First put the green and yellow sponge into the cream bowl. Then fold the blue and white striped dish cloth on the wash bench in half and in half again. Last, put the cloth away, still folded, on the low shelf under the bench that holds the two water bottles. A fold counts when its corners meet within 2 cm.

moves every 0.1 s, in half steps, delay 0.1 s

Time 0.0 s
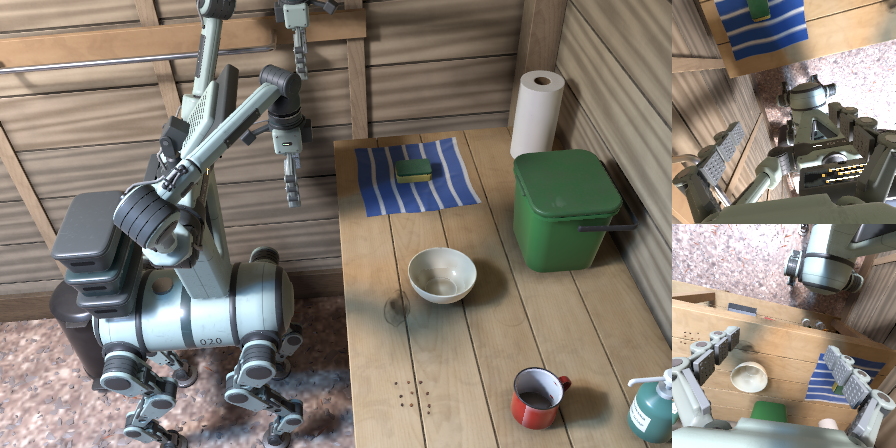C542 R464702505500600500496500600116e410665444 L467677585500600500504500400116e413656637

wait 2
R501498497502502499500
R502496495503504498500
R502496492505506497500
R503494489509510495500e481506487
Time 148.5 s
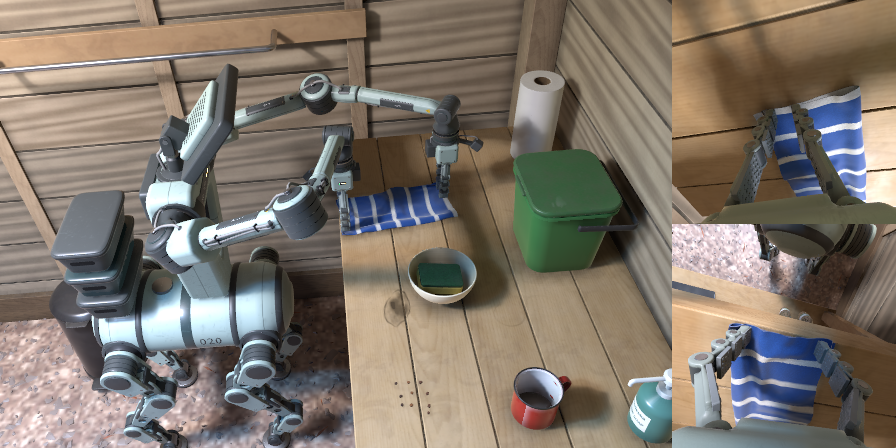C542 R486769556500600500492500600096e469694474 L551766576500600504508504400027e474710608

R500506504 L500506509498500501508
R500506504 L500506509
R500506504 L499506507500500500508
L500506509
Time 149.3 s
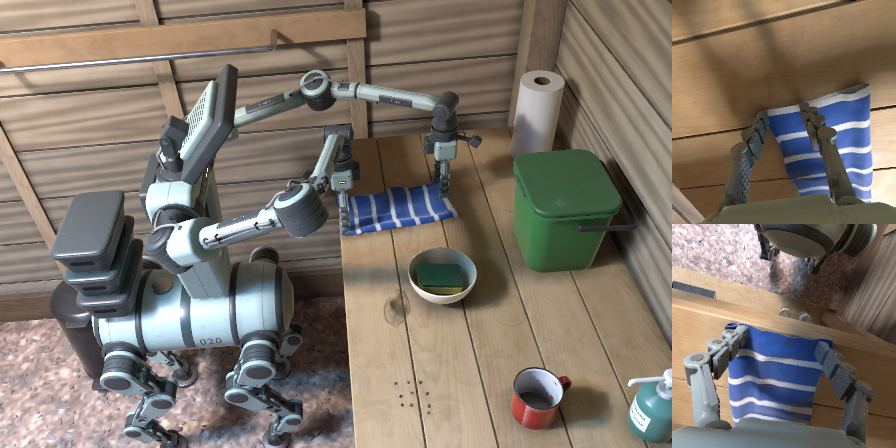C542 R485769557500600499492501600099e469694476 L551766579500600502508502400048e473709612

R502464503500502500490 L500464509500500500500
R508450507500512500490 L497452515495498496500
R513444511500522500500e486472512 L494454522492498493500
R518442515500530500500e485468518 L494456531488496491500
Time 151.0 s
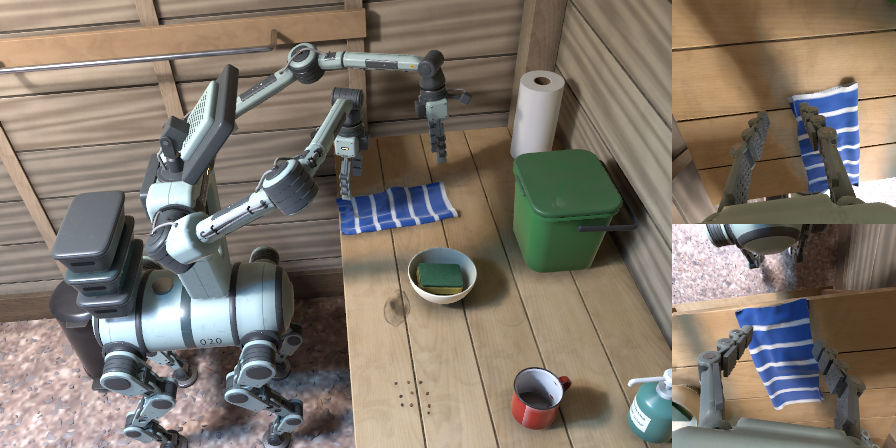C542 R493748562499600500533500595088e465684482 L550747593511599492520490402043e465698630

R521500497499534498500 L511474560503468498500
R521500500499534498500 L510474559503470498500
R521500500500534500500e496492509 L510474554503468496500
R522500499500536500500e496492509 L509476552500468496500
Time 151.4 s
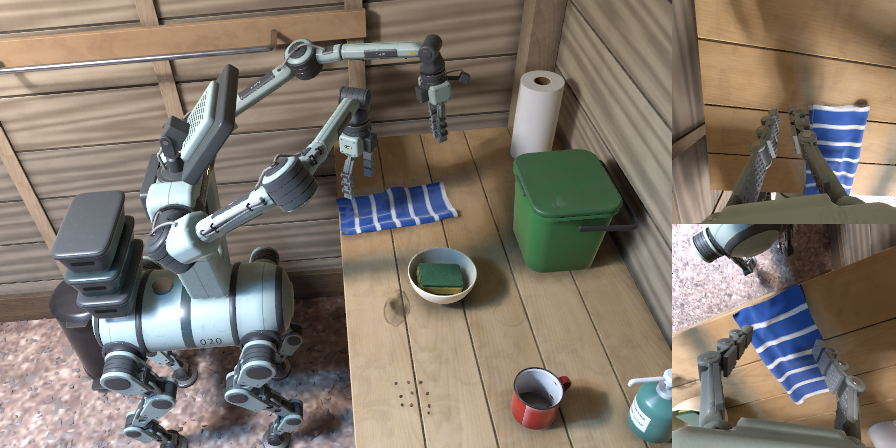C542 R498748562500600500556501583088e464683484 L552741606514599498543492410016e464696632

R525500500500536500500e499496510 L508478551499470494500
R525502500500534500500e500498512 L508480546499470494500
R525504500500534500500 L506484536498476497500
R530504499499534498500 L505488525499484498500
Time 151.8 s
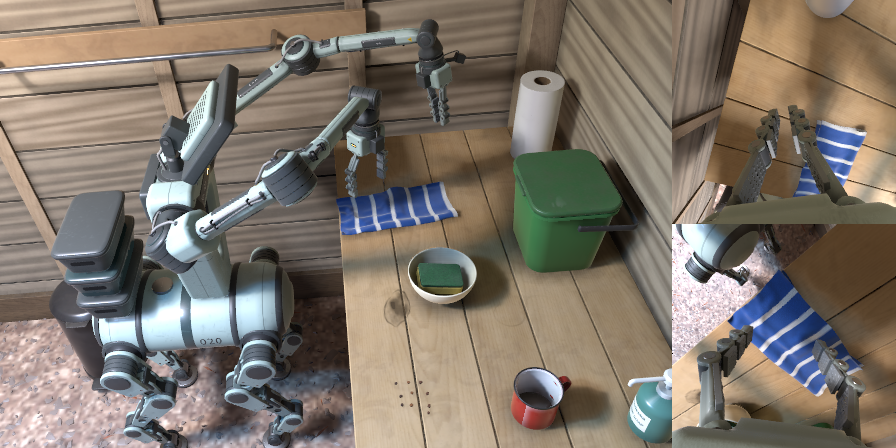C542 R502748561499600500575501567088e464682486 L554736616518598500560489421016e462695634

R532506500499534498500 L502494512499492498500
R531506501502534499500
R531506501502536499500 L500500500
R532506500499536498500
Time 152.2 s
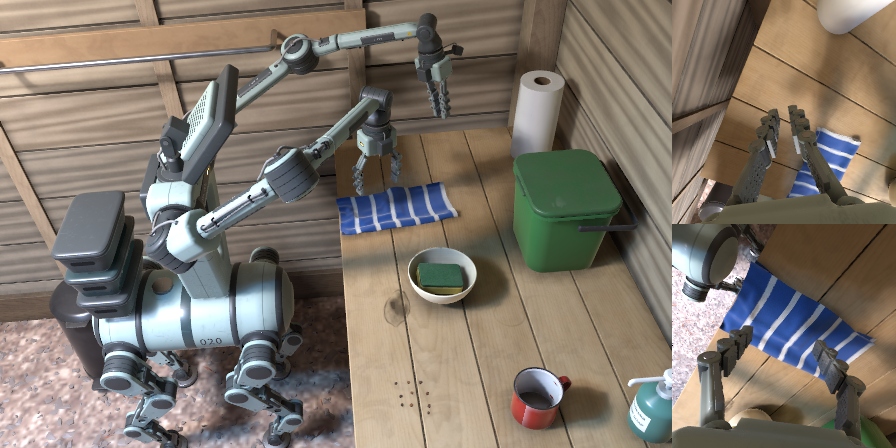C542 R510749562499600500591501541088e465683490 L555735620519598500566487426016e462695634

R532508500499534498500
R531510501500532500500
R526508501500524500500e503502517
R519504501499516498500
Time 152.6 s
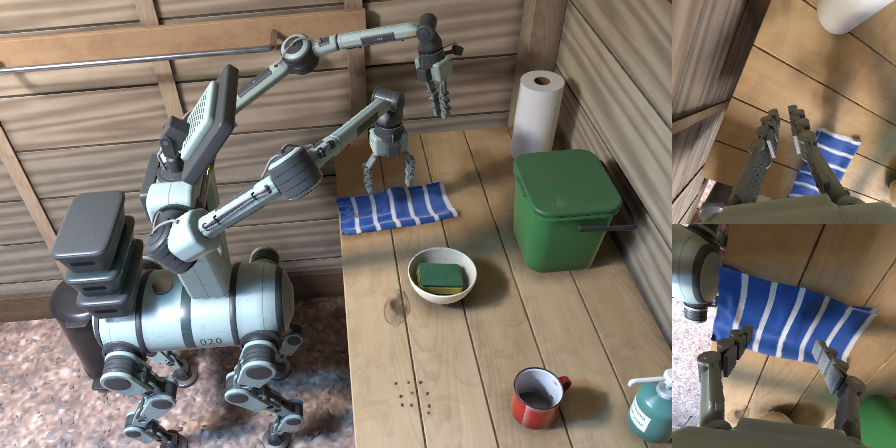C542 R517751562499600500599501516088e467685494 L555735619519598500566488426016e462695634

R507500501501508497500
R502500499
R500500500500500500500
hold
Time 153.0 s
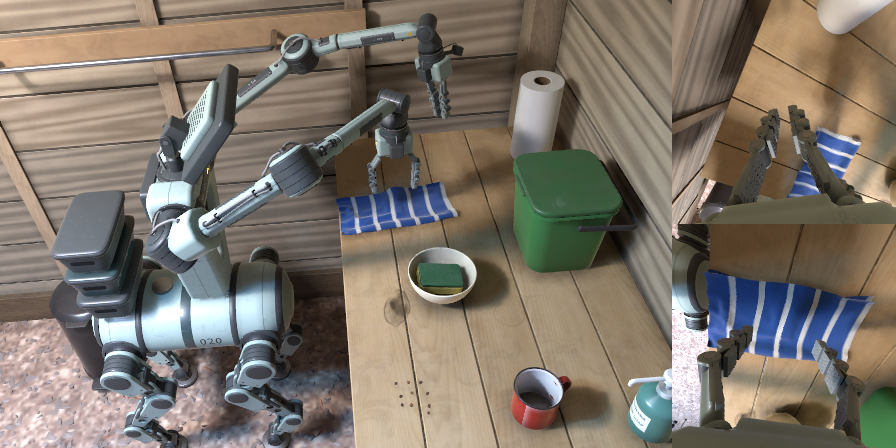C542 R519751562500600500599500511088e467685495 L555735619519598500566488426016e462695635

R500504500
R502522499
R502542499
R502554499500502500500
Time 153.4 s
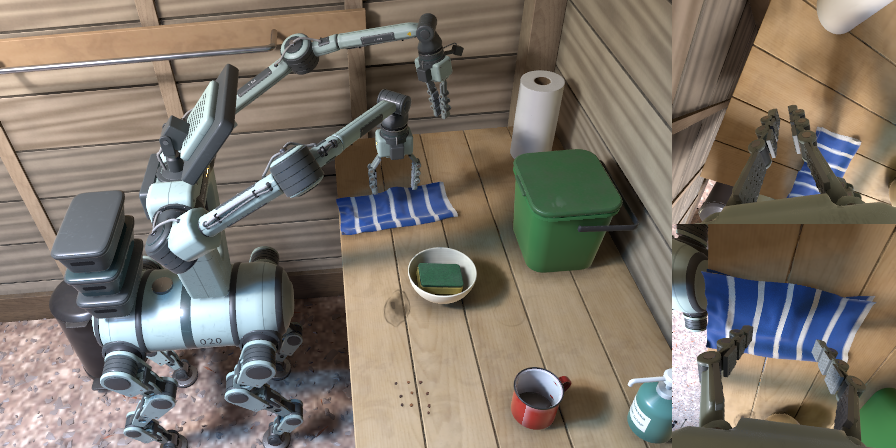C542 R519753562500600500599500511088e467685495 L554735619519598500566487426016e462695635

R500556500
R501544502
R500534500
R500526500
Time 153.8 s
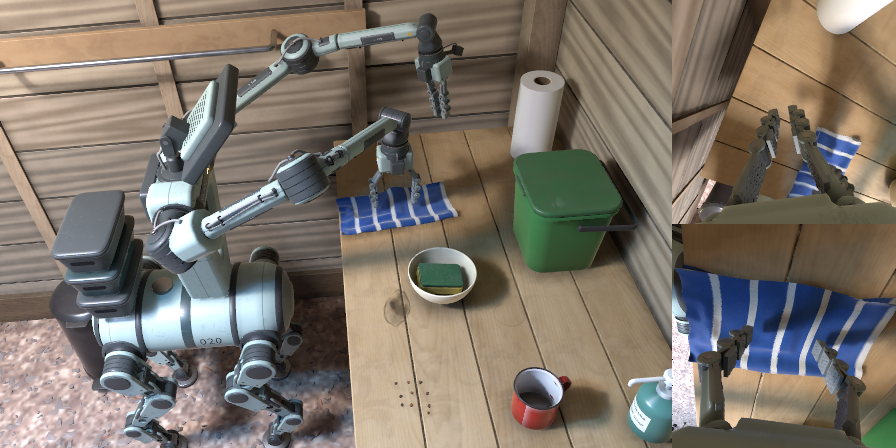C542 R519765562500600500600501510088e470690494 L555735619519598500566488426016e462695635

R500524500
R500514500
R499508498500500500490
hold
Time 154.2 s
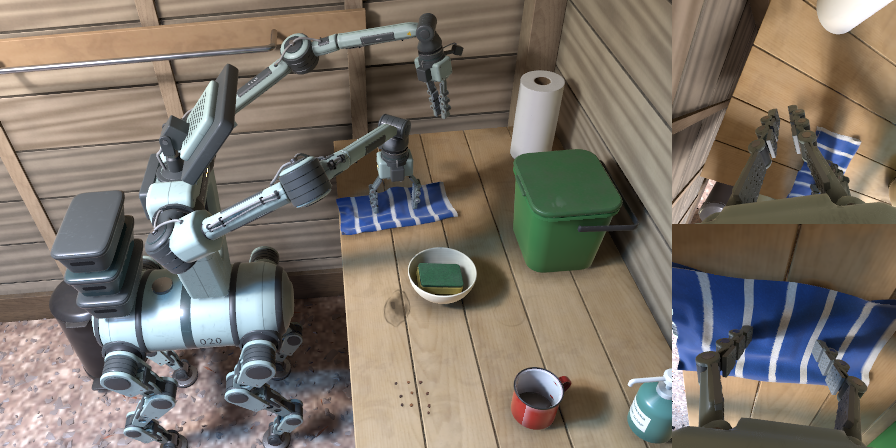C542 R519768562500600500600500510089e471691494 L554735619519598500566487426016e462695635

R500508500
hold
R500512500498500501490
hold
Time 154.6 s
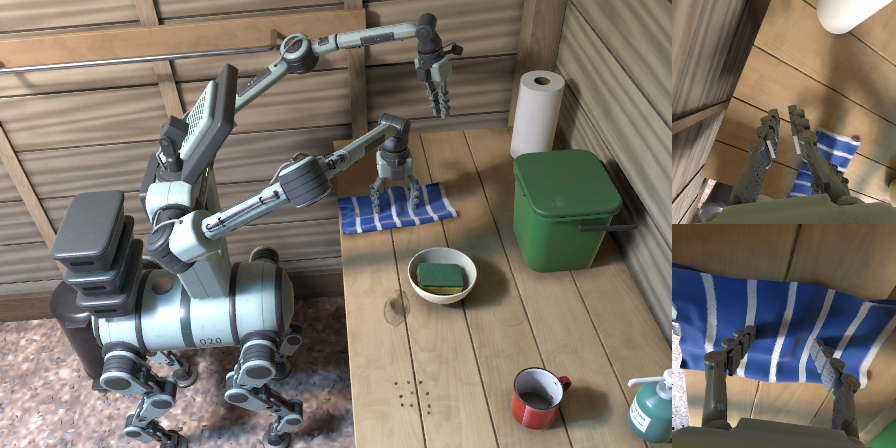C542 R519768562500600500600500510081e471691494 L554735619519598500566487426016e462695635

R499512498500500500490
R499512498501500502490
R500512500498500501490
R500512500498500501490
